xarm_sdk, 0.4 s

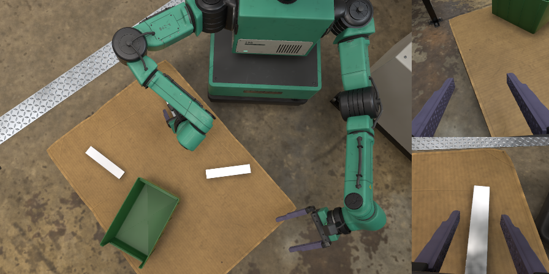R 290 -316 191, -58 -33 -74, -49 87 0, 62. L 691 55 305, 33 -71 -62, -91 -42 0, 80. Camera 569 -190 1172, -18 -1 -98, -5 100 0
right.set_servo_cartesian([290.0, -316.4, 191.4, -179.9, -42.1, -150.8])
right.set_gripper_position(659)
left.set_servo_cartesian([690.9, 54.7, 305.1, 179.9, -51.9, -64.9])
left.set_gripper_position(850)

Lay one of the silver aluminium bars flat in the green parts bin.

right.set_servo_cartesian([283.8, -319.6, 165.2, -180.3, -41.8, -150.5])
left.set_servo_cartesian([691.0, 54.7, 305.2, 179.9, -51.9, -64.9])
